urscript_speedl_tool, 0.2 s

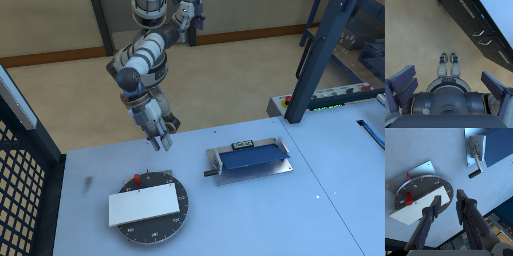R -102 652 509, 37 85 -38, 90 -43 -9, 31. L -6 543 1015, 0 100 0, -54 0 -84, 120. Camera 850, 0 75 66, 100 0 0

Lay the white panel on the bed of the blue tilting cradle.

speedl(in_tool([-0.080, 0.046, 0.166, -0.20, -0.57, 1.09]), a=5) # right
rq_move(210) # right
speedl(in_tool([0.000, 0.000, 0.000, 0.00, 0.00, 0.00]), a=5) # left
rq_move(0) # left
